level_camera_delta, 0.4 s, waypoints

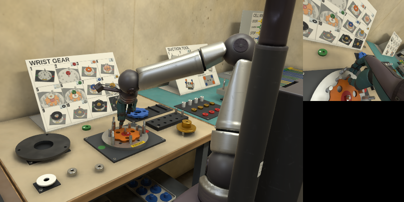R -98 425 939, -6 99 8, -11 -9 99, 16, tips 15 31 124, 24 63 126, 7 62 126, -10 41 65, -22 40 58. Base. Camera 1338, 2 34 94, 100 -5 0

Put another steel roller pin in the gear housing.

R616479596498499497501t500500500i500500500m500500500r500499500l500500502 B500500500
